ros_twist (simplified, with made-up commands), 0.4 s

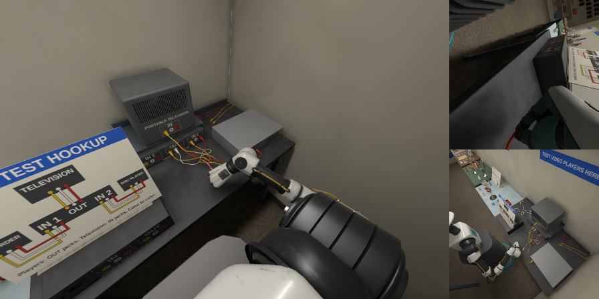R 392 -252 42, 55 9 -83, -16 99 0, 0, tips 15 43 124, 17 50 125, 6 45 63, -10 43 56, -22 42 51. Base. Head -38 45. Camera 66 -55 668, 53 -43 -73, -62 -79 1

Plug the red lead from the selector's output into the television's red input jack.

twist: {linear: {x: 0.000, y: 0.000, z: 0.000}, angular: {x: 0.00, y: 0.00, z: 0.00}}
gripper: {position: 0.008}
thumb: {thumb_x: -0.005, thumb_y: -0.081, thumb_z: 0.017}
index: {index_x: -0.013, index_y: 0.079, index_z: 0.018}
middle: {middle_x: 0.000, middle_y: -0.002, middle_z: 0.022}
ring: {ring_x: 0.001, ring_y: -0.009, ring_z: 0.021}
little: {little_x: 0.000, little_y: -0.003, little_z: 0.016}
cmd_vel: {linear: {x: 0.000, y: 0.000}, angular: {z: 0.000}}
head: {pan: 0.00, tilt: 0.00}
